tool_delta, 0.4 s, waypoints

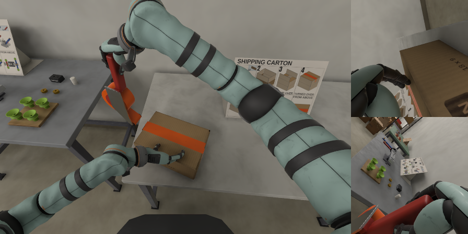R -175 247 392, -20 95 22, -88 -27 39, 16, tips 14 23 104, 18 52 105, 4 53 105. L -22 507 266, 35 56 75, -92 6 39, 80, tips 11 6 102, 18 -84 105, 3 -90 105. Base. Head 0 45. Camera 621, 0 77 64, 100 0 0

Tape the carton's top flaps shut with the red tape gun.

R499500499499500500485t503530487i499480491m500487494 L506502505499501502485t506500500i507511502m499500500 B500500500
